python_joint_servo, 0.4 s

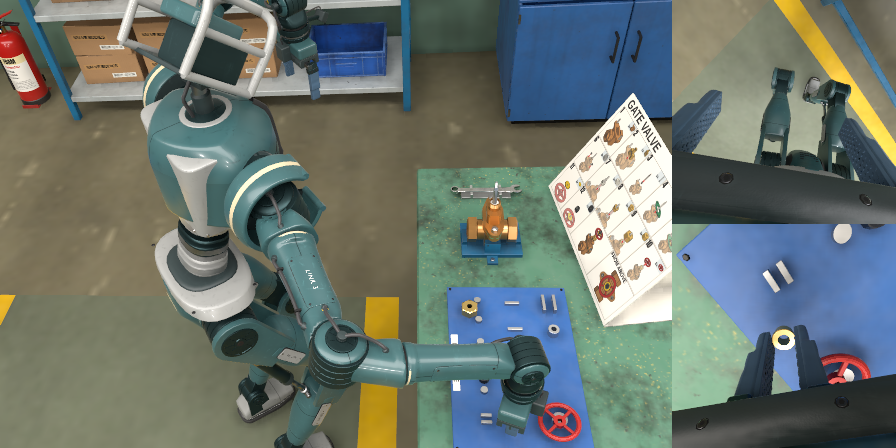R joints 104 107 -115 80 -92 78 -149, 237 -675 39, 0 0 -100, 83 55 0, 20. L joints 111 48 -79 126 -63 103 -98, 314 161 287, 0 0 -100, 0 -100 0, 110. Torso joints 371. Base. Camera -250 -1054 1196, 31 62 -72, 84 -53 -9
right.servo_j([1.812, 1.865, -2.011, 1.400, -1.607, 1.354, -2.602])
right.gripper.move(0.020)
left.servo_j([1.933, 0.838, -1.377, 2.194, -1.094, 1.791, -1.706])
left.gripper.move(0.110)
torso.move(0.371)
base.move(0.000, 0.000, 0.000)

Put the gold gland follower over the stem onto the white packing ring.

right.servo_j([1.810, 1.869, -1.995, 1.406, -1.610, 1.370, -2.600])
right.gripper.move(0.012)
